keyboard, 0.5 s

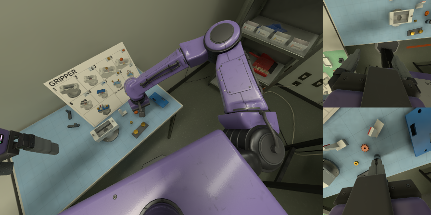R -112 571 304, 0 100 0, 88 0 47, 5. L -333 311 32, 0 100 0, 90 0 44, 94. Camera 627, 0 87 50, 100 0 0

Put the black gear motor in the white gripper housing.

R> a28 r70 s16 q3 x5
